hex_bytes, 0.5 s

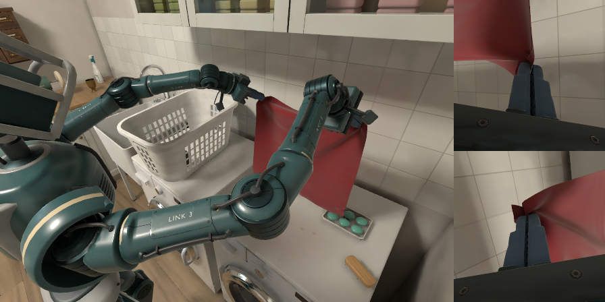R 338 331 560, 69 63 37, -42 76 -50, 1. L 99 331 790, 82 50 28, -19 -23 96, 2. Camera 1614, -4 58 81, 100 7 0

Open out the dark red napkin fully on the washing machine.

7B26EC9B4910813787FFF7BA9029B16F454782CF41
